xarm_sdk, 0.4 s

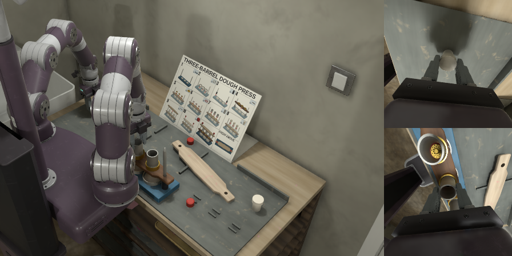R 334 -1 166, -1 0 -100, 97 -23 -1, 40. L 460 388 65, 0 0 -100, 100 -9 0, 40. Base. Camera -467 -836 1226, 61 45 -65, 62 -78 4
right.set_servo_cartesian([333.9, -1.1, 165.6, -179.6, -0.1, 76.8])
right.set_gripper_position(359)
left.set_servo_cartesian([460.1, 388.3, 65.1, 179.8, 0.2, 85.1])
left.set_gripper_position(361)
base.move(0.0, 0.0, 0.0)

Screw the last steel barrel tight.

right.set_servo_cartesian([333.7, -1.0, 164.8, -180.0, -0.3, 75.4])
right.set_gripper_position(495)
left.set_servo_cartesian([460.2, 388.3, 64.6, 179.9, 0.2, 85.1])
left.set_gripper_position(332)
